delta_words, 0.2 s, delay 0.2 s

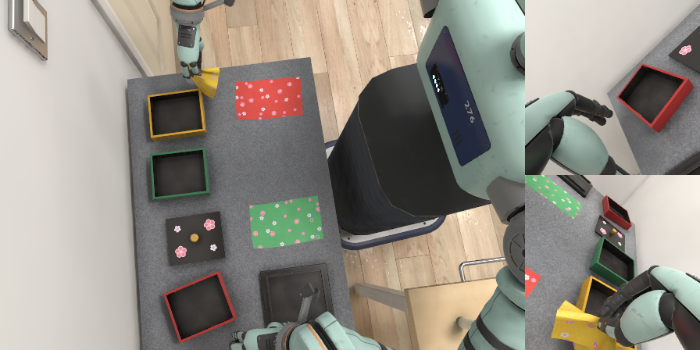R -154 801 411, 1 100 0, -23 0 -97, 0, tips 13 37 103, 18 46 105, 4 46 103. L -15 784 -127, 0 100 0, 97 0 23, 81, tips 13 10 103, 18 -89 104, 3 -90 105. Base. Camera 918, -2 98 21, 100 2 0

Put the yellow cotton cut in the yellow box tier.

R left 43 down 6 away 13 ccw 12t502510496i499491497m500499500 L right 0 tipaway 0 B500500500
